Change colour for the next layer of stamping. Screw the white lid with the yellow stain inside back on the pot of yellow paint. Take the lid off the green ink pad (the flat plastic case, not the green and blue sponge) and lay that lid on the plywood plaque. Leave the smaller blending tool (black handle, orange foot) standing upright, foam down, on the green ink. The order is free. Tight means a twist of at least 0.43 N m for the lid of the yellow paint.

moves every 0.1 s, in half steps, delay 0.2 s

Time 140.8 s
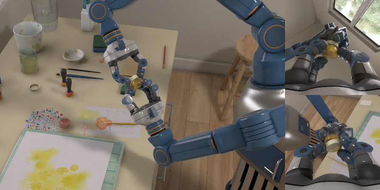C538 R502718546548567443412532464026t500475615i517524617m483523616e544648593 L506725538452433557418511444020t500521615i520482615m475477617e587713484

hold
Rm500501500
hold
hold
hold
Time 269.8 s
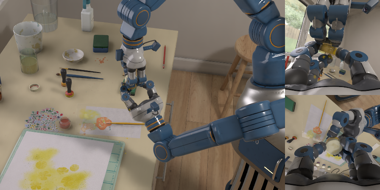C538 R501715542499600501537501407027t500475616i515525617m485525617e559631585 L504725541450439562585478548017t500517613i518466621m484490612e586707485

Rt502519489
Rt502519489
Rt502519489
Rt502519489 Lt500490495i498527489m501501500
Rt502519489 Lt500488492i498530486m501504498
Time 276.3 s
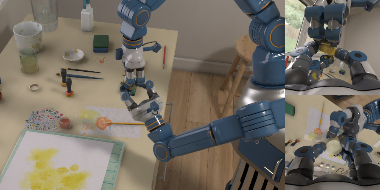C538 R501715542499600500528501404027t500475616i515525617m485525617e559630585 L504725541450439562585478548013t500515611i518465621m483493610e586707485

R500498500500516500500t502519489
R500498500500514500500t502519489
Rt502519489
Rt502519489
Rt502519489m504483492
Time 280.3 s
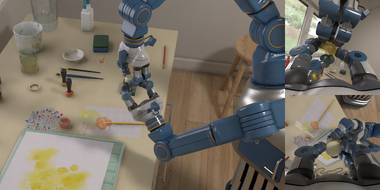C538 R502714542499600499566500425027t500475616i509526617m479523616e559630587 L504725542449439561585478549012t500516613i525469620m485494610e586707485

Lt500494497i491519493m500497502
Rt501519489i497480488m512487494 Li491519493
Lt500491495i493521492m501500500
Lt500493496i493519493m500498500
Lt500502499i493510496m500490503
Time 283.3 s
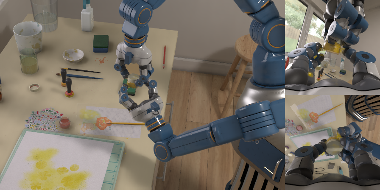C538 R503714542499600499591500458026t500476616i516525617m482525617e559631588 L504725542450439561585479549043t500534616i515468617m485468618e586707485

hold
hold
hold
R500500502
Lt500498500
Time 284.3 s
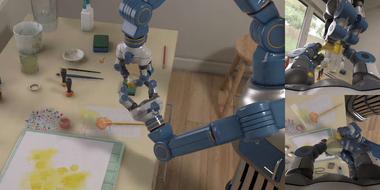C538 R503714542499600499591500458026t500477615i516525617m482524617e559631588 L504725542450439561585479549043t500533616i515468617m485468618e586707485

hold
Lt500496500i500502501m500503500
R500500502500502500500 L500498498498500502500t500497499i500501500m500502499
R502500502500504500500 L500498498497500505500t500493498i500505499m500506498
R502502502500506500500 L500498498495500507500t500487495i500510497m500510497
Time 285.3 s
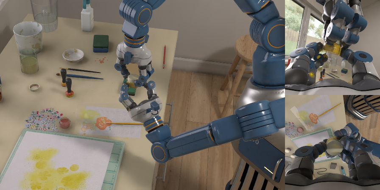C538 R503714542500600499588500453026t500477615i516525617m481524617e559631588 L504725541453439564586487550028t500525614i516471617m485479615e585708487

L500498500
hold
hold
Lt500502500
hold
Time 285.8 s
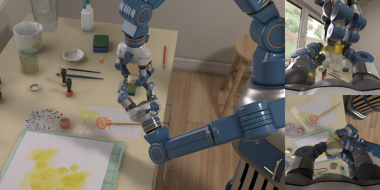C538 R503714543500600499588500452025t500477615i517525617m482524617e559631588 L504725541455440566586491550037t500531617i515471618m485472617e585708487

Lt500501500
Lt500501500
Lt500499500i500504500m500503500
Li500509500m500509500
R500500500 Li500513500m500512500
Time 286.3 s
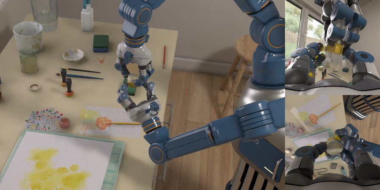C538 R503714543500600499588500452025t500477615i517525617m482524617e559631588 L504725541455440566586491550037t500531616i515471618m485472617e585708487

Rt500515492i497487494m503488495 Li500509500m500512500
Rt500514492 Lt500496499i500502498m500500499
Rt500516491i497486493m503487494 Lt500492497i500504496m500499498
Rt500518489i497484492m503485492 Lt500488495i500506495m500500497
Rt500517490i497485493m503485493 Lt500493497i500506496m500500498
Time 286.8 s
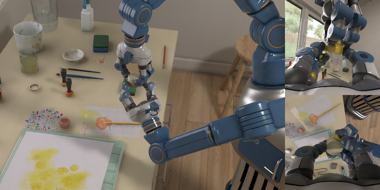C538 R503714543500600499588500452025t500477615i517525617m482525617e559631588 L504725540455440566586491550029t500531617i515476619m485482618e585708487

Rt500516491i497486494m503486494 Lt500497499i499505498m500498500
Rt500514492i497488494m503488495 Lt500497499i499506498m500498501
Rt500513493i497488495m504489495
hold
hold
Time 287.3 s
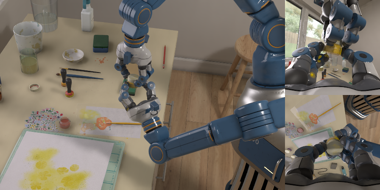C538 R503714542500600499588500452025t500477615i517525617m481525617e559631588 L504724541455440566586491550028t500528615i516474618m485480616e585708487

hold
hold
hold
hold
hold
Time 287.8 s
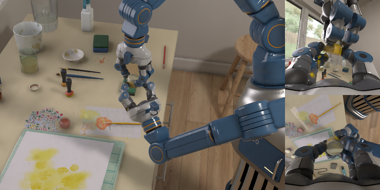C538 R503714542500600499588500452026t500477615i517525617m481525617e559631588 L504725541455440566586491550029t500528615i516474618m485479616e585708487

hold
hold
hold
hold
hold
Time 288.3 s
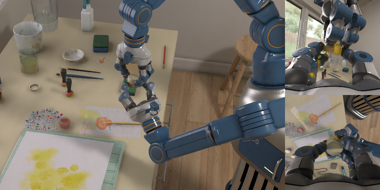C538 R503714542500600499588500452026t500477615i517525617m481525617e559631588 L504725541455440566586491550029t500528615i516474618m485479616e585708487

hold
hold
hold
hold
hold
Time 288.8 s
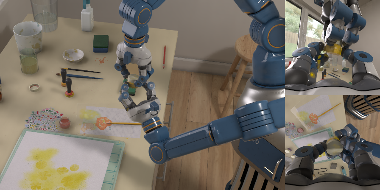C538 R503714542500600499588500452026t500477615i517525617m481525617e559631588 L504725541455440566586491550029t500528615i516474618m485479616e585708487

hold
hold
hold
hold
hold
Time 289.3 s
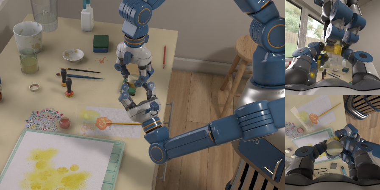C538 R503714542500600499588500452026t500477615i517525617m481525617e559631588 L504725541455440566586491550029t500528615i516474618m485479616e585708487

hold
Rt500512494i497489495m504490496
Rt500510496i497491497m504492497
Rt500508497i497492497m504493498
Rt500507497i498493497m504494498
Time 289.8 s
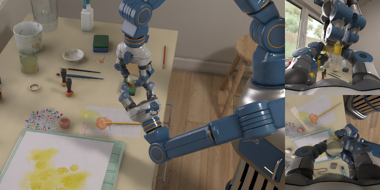C538 R503714542500600499588500452026t500477615i517525617m481525617e559631588 L504725541455440566586491550029t500528615i516474618m485479616e585708487

Rt500507497i498494497m504495498
Rt500506497i498495498
Rt500505498m503496499
Lt500496499i500507498
Ri498495499 L502498502502500498500
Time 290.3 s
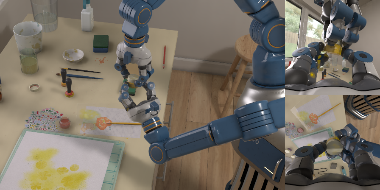C538 R503714542500600499588500452027t500476616i516526617m482526617e559631588 L504725541455440566586491550029t500528615i516474618m485479616e585708487

L502498502505500493500
L502498502506500491500m500501500
Ri498495498 L504498501508500488500
L505498503508500486500t500495498i498508497m500501499
Rt500506497i498494498m502494498 L505498503509500484500t500494498i498509497m500502499
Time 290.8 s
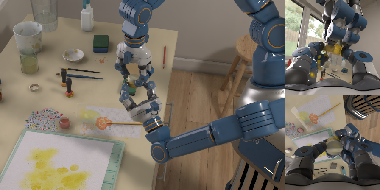C538 R503714542500600499588500452028t500476616i516526618m482526617e559631588 L504725541453440564586486550028t500527615i517474618m485480616e585707486

Rt500507497 L507496503509502486500t500493498i497510496m500503499
L507496503508502486500t500492497i498511496m500503499
R498502500500500502500 L504496501508500488500t500492497i497513495m500504499
Ri498495499 L502496502506500491500t500492497m500503499
Lt500492497m500503499
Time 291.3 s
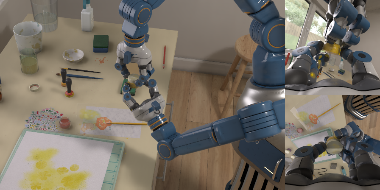C538 R503714542500600499588499452028t500476616i517526617m482526617e559631588 L505725542445442560583471548025t500525615i519473619m485482615e586704483

Rm501494498 L502496500i495515494
L502496500502500498500i495515494
hold
Lt500492497
hold
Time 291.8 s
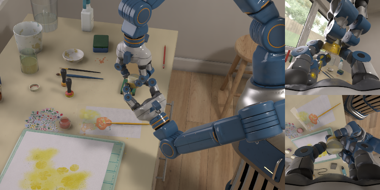C538 R503714542501600500588499452027t500476616i516526617m482526617e558631588 L505725542442443558581467547022t500523614i520473619m485485614e586703482

hold
Li495516494m500501500
Ri499496499
hold
hold
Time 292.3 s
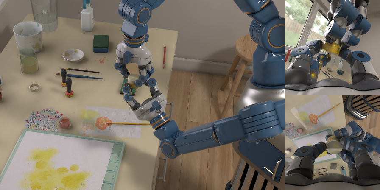C538 R503714542501600500588499452027t500476616i516526617m482526617e558631588 L505725542442443558581466547021t500523615i520472619m485486614e586703481

hold
Ri499496500
Rm501494498
hold
hold
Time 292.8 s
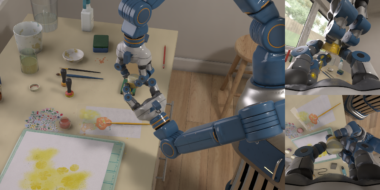C538 R503714542500600500588499452027t500476616i516526617m482526617e558631588 L505725542442443558581466547021t500522615i520472619m485487614e586703481

hold
hold
hold
R501504504500510502500i499497500
R501504504500520502500t500506497m501495498
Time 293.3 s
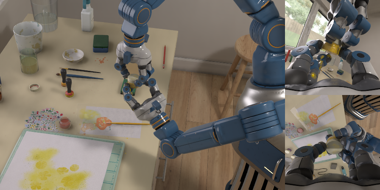C538 R503714542500600500588499452027t500476616i516526617m482526617e558631588 L505725542442443558581466547021t500522615i520472619m485487614e586703481

R500504502500520502500t500505498i499498500
R500504502500518502500m500496498
R500506502500514502500i498499501
R500506502500508502500i497500501e497502507
Rt500505498m500496499 Li498518493
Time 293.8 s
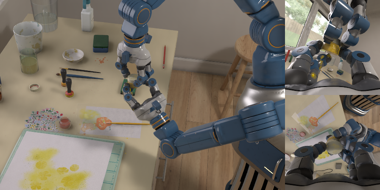C538 R503714542500600500580500440027t500475616i518525616m482526617e559631587 L506725542443443558582466547021t500522615i519471620m485487614e586703481

hold
R502506502
hold
hold
Rm501497499
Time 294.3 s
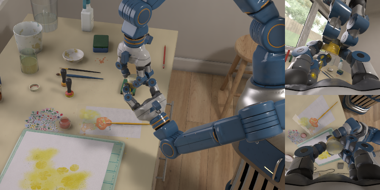C538 R503714542500600500578500438027t500475616i518525616m482526617e558631588 L506725542443443558582466547021t500522614i519471620m485487614e586703481

hold
hold
hold
hold
hold
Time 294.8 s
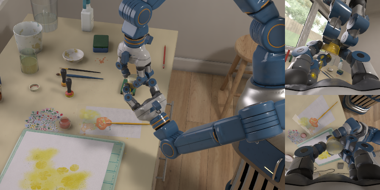C538 R503714542500600500578500438027t500475616i518525616m482526617e558631588 L506725542443442558582466547021t500522614i519471620m485487614e586703481

R501506504500510500500
R501506504500516500500
R502506502500518502500 Li499518493
R502506502500516502500 Lt500494498i500517493
Lt500496499i500516494m500498501
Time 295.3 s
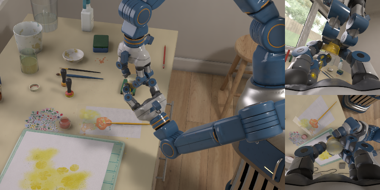C538 R503714543500600500575500434027t500475616i518524616m482526617e558631588 L506725542443443558582466547021t500522614i519471620m484487614e586703481

hold
R500506500
Lt500499500i500514495m501497501
hold
Li501514495
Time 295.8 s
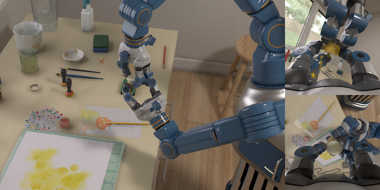C538 R503715543500600500570500429027t500476616i518524616m483527617e558631588 L506725542443443558582466547022t500522615i519471620m484485615e586703481

hold
hold
hold
hold
hold
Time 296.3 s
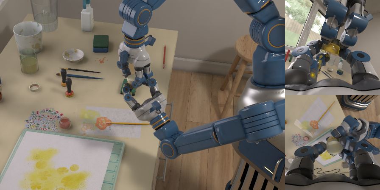C538 R503715542500600500570500429027t500476616i518524616m483527617e558631588 L506725542443443558582466547023t500523615i519471620m485483615e586703481

hold
hold
R500498500500500500500
hold
hold
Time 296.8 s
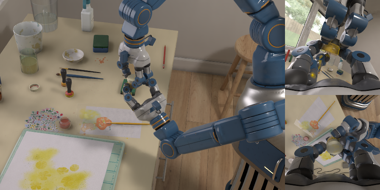C538 R503715542500600500570500429027t500476616i518524616m483527617e558631588 L506725542443443558582466547023t500523615i520472620m485483615e586703481

hold
R500498500500500500500
hold
hold
hold
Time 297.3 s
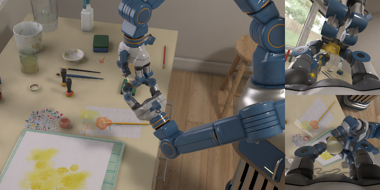C538 R503714543500600500571500429028t500476616i518525617m483527618e558631588 L505724542443442558582466547024t500523615i520472620m485483615e586703481

R500498500500500500500
hold
Rt500504498i495499500m500495498
hold
Rm500494498 Lt500496498i499512495
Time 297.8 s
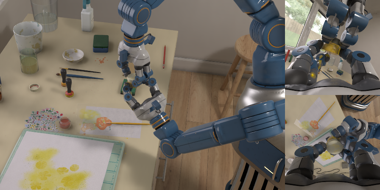C538 R502714543501600500571500430028t500476616i518525617m483527618e558631588 L505724542442443558581466547024t500524615i520472620m485483615e586703481

Rt500509496i495494498m500489496 L502500502502500498500t500493497i499515494m500503499
Rt500516491i495489495m500484492 L504500501503500495500t500489494i499519492m500506497
Rt500520488i495485493m500480490 L504502501505500495500t500486493i498521490m500509496
Rm501481490 L505502503505498495500t500485491i497523488m500509495
L504502501503498495500t500485491i496525487m500507495
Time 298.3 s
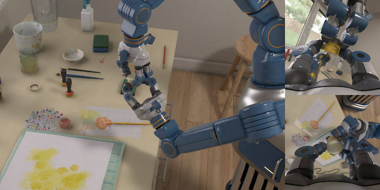C538 R503714542501600500571500430026t500477615i518525617m482526617e558631588 L506724542442443558581464546022t500522615i521472620m485485615e587703481

R500498500i494485493 Li495526487m500505497
Rm503482491 Li494527486
Lt500487493i493528486m500501500
hold
hold
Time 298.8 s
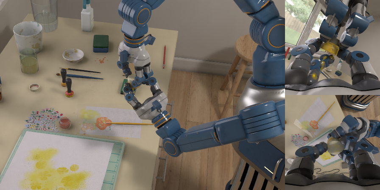C538 R503714542501600500571500430024t500478615i518525617m481525617e558631588 L506724542440443556580460545014t500519613i524472619m485494610e587703480

L502502500
Ri493484493
Li492528486
hold
hold
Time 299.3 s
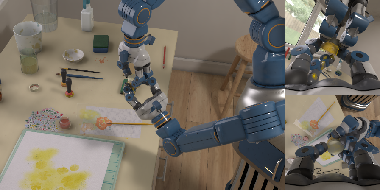C538 R503714542501600500571500430024t500478615i518525617m481525617e558631588 L506724542440443556580460545014t500519613i524471620m485494610e587703480

Ri492484492m504482490
Lt500488493i491528485
hold
hold
hold
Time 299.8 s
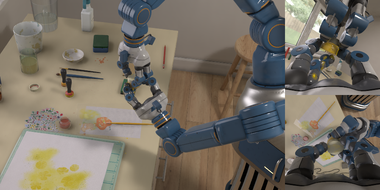C538 R503714542501600500571500430024t500478615i518525617m481525617e558631588 L506724542440443556580460545014t500519613i524471620m485494610e587703480

hold
hold
R500504502500510502500t501517489i491484492m505482490 Li490529485
R503510504498520502500
R502508502498522502500
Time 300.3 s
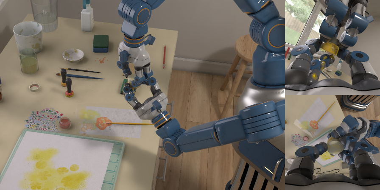C538 R503714542501600500571500430024t500478615i518525617m481525617e558631588 L506724542440443556580460545014t500519613i523471620m485494610e587703480

R500504502500520502500
R500504500500520500500
R500504502500518500500
R502502502500512500500i490486493m505480490 Lt500489494i493531483m502500500
R502502502
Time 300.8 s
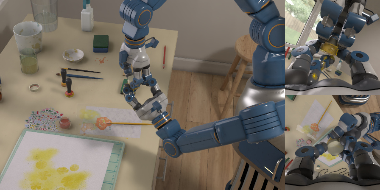C538 R503715543500600500558500418024t500478615i518524617m481526617e559631587 L506725542440443556580460545014t500519613i520470621m484494610e587703480

hold
hold
Rt501517490i488487494m505480490
hold
hold
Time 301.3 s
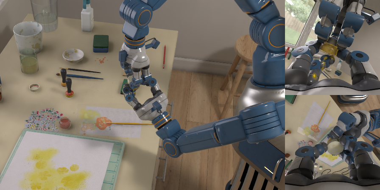C538 R503715543500600499554500416024t500479614i519524616m481526617e559630587 L506725542440443556580460545014t500518613i519469621m483495609e587703480

R500504502500510500500
R500504502500518500500
R500504502502520502500 Lt500490495i495532482m503499501
R502502502502520502500
R502502502500514500500t501517490i486487493m505479489 L500498500500498500500
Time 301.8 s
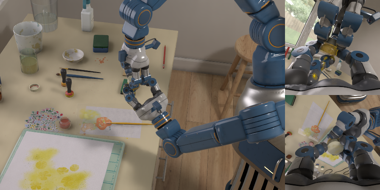C538 R503716543500600499549500413024t500479614i519524617m482526617e559630587 L506725542440443556580460545014t500518613i519469621m483495609e587703480

hold
R500504502
hold
Rt501517490i485488494
hold
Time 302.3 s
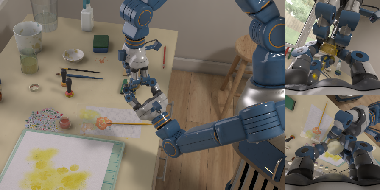C538 R503716543499600500542500409024t500478615i519523616m482527617e559630587 L506725542440443557580460545014t500518613i518469621m483495609e587703481

hold
Lt500491496i496533481m504498502
Rt501517490i484488494
hold
hold
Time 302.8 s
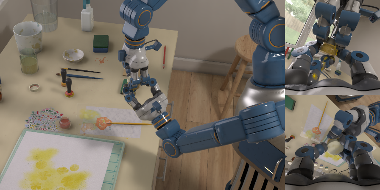C538 R503716543499600500542500409024t500478615i519523616m482527617e559630587 L506725542440443557580460545014t500518613i518469621m483495609e587703481

Rt501517490i483488494
hold
Rt501517490i482488493 Li497533480m505498501
Rt501517490
Rt501517490
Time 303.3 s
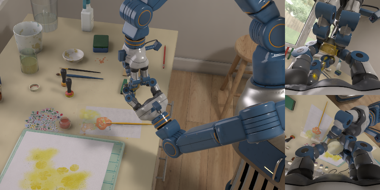C538 R503716543499600500542500409024t500478615i519523617m482527617e559630587 L506725542440443557580460544014t500519613i518469621m483495609e587703481

Rt501517490m505479488
Rt501517490
Rt501517490i481488493
Rt501517490
Rt502517490
